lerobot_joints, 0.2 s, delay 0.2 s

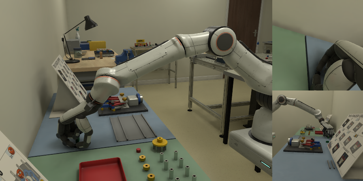R joints 7 44 69 -38 42 35, 848 -134 818, 1 2 -100, 82 -57 0, 1, tips 25 50 154, 25 83 156, 9 62 105, -14 57 93, -30 55 84. Torso joints 387. Base. Camera 853 691 1264, -28 -92 -28, -96 29 -2
{"j1.pos": 6.9, "j2.pos": 43.9, "j3.pos": 69.1, "j4.pos": -37.7, "j5.pos": 41.6, "j6.pos": 34.8, "grip.pos": 1, "thumb_x.pos": 24.6, "thumb_y.pos": 50.1, "thumb_z.pos": 154.2, "index_x.pos": 25.5, "index_y.pos": 83.4, "index_z.pos": 156.4, "middle_x.pos": 8.7, "middle_y.pos": 61.6, "middle_z.pos": 105.3, "ring_x.pos": -14.2, "ring_y.pos": 57.4, "ring_z.pos": 93.4, "little_x.pos": -30.2, "little_y.pos": 55.3, "little_z.pos": 84.4, "t1.pos": 386.6, "forward.pos": 0.0, "left.pos": 0.0, "turn_left.pos": 0.0}

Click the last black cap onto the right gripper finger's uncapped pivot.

{"j1.pos": 6.9, "j2.pos": 43.9, "j3.pos": 69.1, "j4.pos": -37.7, "j5.pos": 41.6, "j6.pos": 34.8, "grip.pos": 0, "thumb_x.pos": 24.6, "thumb_y.pos": 53.1, "thumb_z.pos": 152.4, "index_x.pos": 25.7, "index_y.pos": 78.9, "index_z.pos": 154.7, "middle_x.pos": 8.7, "middle_y.pos": 61.5, "middle_z.pos": 102.2, "ring_x.pos": -14.2, "ring_y.pos": 57.4, "ring_z.pos": 90.4, "little_x.pos": -30.2, "little_y.pos": 56.3, "little_z.pos": 82.5, "t1.pos": 386.7, "forward.pos": 0.1, "left.pos": 0.0, "turn_left.pos": 0.0}
